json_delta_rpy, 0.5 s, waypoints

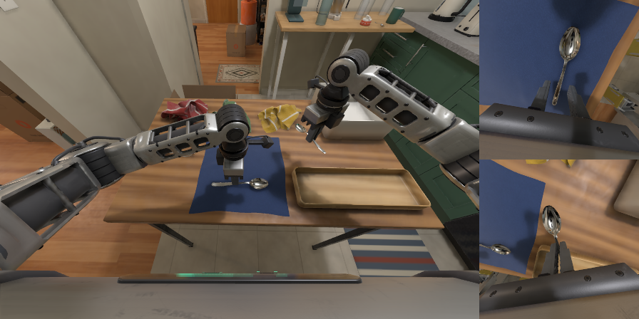R 467 -229 967, 0 0 -100, 48 -88 0, 6. L 362 13 909, 0 -1 -100, -100 1 0, 35. Base. Head 0 54. Camera 113 0 1338, 58 0 -81, 0 -100 0

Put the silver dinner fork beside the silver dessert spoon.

{"right": {"position": {"x": 0.0, "y": 0.1, "z": 0.1}, "rotation": {"roll": 0.0, "pitch": 0.0, "yaw": -0.1}, "grip": 0.04}, "left": {"position": {"x": 66.9, "y": 142.3, "z": 8.0}, "rotation": {"roll": 0.5, "pitch": -0.1, "yaw": 0.0}, "grip": 0.34}}
